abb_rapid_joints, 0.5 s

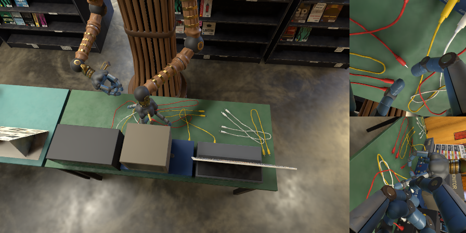R joints -20 -21 26 105 76 -75 -30, 466 -101 951, 30 86 -40, 87 -8 49, 0, tips 0 16 154, 17 0 179, 0 -24 111, -17 0 179. L joints 43 23 -81 89 23 -92 -160, 576 92 851, 0 0 -100, 95 -32 0, 25, tips 0 23 163, 146 0 157, 0 -22 162, -146 0 158. Torso joints 589. Base. Camera 1104 346 2061, -41 -7 -91, -11 99 -3
T_ROB_R: MoveAbsJ [-20.4,-20.7,26.5,104.8,75.5,-75.4,-30.1], vmax, fine, tool0;
T_ROB_R: g_MoveTo 0.0;
T_ROB_R: Set_thumb [0.0,16.3,153.8];
T_ROB_R: Set_index [17.2,0.1,178.6];
T_ROB_R: Set_middle [-0.1,-23.8,111.2];
T_ROB_R: Set_ring [-17.1,0.2,178.9];
T_ROB_L: MoveAbsJ [43.5,22.9,-81.4,88.8,22.5,-92.2,-160.3], vmax, fine, tool0;
T_ROB_L: g_MoveTo 25.3;
T_ROB_L: Set_thumb [0.0,22.6,162.8];
T_ROB_L: Set_index [146.0,-0.3,157.3];
T_ROB_L: Set_middle [0.2,-22.3,162.4];
T_ROB_L: Set_ring [-145.6,0.4,157.9];
Set_torso [588.8];
Set_base [0.0,0.0,0.0];

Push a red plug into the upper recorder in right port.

T_ROB_R: MoveAbsJ [-20.4,-20.7,26.5,104.8,75.6,-75.4,-30.1], vmax, fine, tool0;
T_ROB_R: Set_thumb [0.0,19.4,149.6];
T_ROB_R: Set_index [17.7,0.3,178.6];
T_ROB_R: Set_middle [-0.1,-25.7,113.1];
T_ROB_R: Set_ring [-17.0,0.1,178.9];
T_ROB_L: MoveAbsJ [46.0,26.5,-88.7,84.0,26.6,-84.9,-160.2], vmax, fine, tool0;
T_ROB_L: g_MoveTo 25.5;
T_ROB_L: Set_thumb [0.0,22.7,162.8];
T_ROB_L: Set_middle [0.2,-22.4,162.5];
T_ROB_L: Set_ring [-145.8,0.2,157.7];
Set_base [-0.1,0.0,0.0];
